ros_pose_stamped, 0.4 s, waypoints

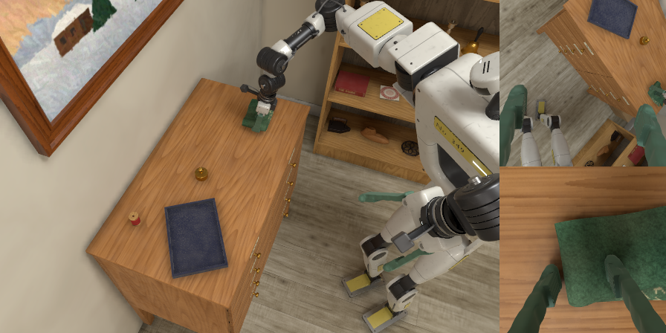R 406 -641 26, 13 -16 -98, -60 -80 6, 52. L 512 140 536, 18 -42 -89, -9 -91 41, 124. Camera 894 368 1242, -24 -54 -81, -91 41 0
right_pose: {position: {x: 0.4056, y: -0.6406, z: 0.0256}, orientation: {x: 0.944, y: -0.313, z: 0.086, w: 0.059}}
right_gripper: {position: 0.0524}
left_pose: {position: {x: 0.5125, y: 0.1400, z: 0.5361}, orientation: {x: 0.972, y: -0.024, z: 0.098, w: 0.213}}
left_gripper: {position: 0.1240}

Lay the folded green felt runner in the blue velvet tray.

right_pose: {position: {x: 0.4004, y: -0.6472, z: 0.0176}, orientation: {x: 0.944, y: -0.313, z: 0.088, w: 0.059}}
right_gripper: {position: 0.0343}
left_pose: {position: {x: 0.5128, y: 0.1399, z: 0.5365}, orientation: {x: 0.972, y: -0.025, z: 0.099, w: 0.211}}
